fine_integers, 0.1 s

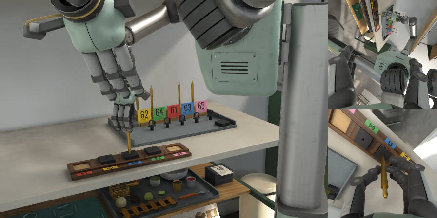R 460 -198 144, 0 0 -100, 9 100 0, 6, tips 0 -10 145, 23 24 146, 0 14 145, -23 24 146. L 205 367 477, 11 -88 -47, 24 -44 87, 126, tips 0 76 145, 23 -74 147, 0 -74 147, -23 -74 147. Base. Camera -37 876 527, 30 -91 -27, -95 -31 -3
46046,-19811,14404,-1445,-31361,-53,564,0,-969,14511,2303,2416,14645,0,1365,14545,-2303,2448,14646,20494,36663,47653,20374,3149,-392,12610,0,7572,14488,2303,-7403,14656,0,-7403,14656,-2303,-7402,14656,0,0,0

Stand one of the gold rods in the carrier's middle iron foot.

45929,-19800,14253,-8066,-30342,-42,0,0,-1569,14511,2303,2378,14659,0,-803,13551,-2303,2458,14641,20539,36673,47796,20381,3151,-376,12610,0,7574,14486,2303,-7410,14652,0,-7410,14652,-2303,-7410,14652,-4,0,0
